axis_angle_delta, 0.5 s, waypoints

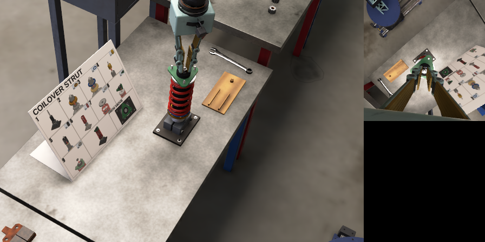R 920 22 326, 0 0 -100, 73 68 0, 16. Camera 431 1146 1520, 25 -59 -77, -87 -48 9

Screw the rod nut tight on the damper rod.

position: -0.1 -0.1 -0.1; rotation: 0.00 0.00 -1.00 40.3; gripper: 0.0
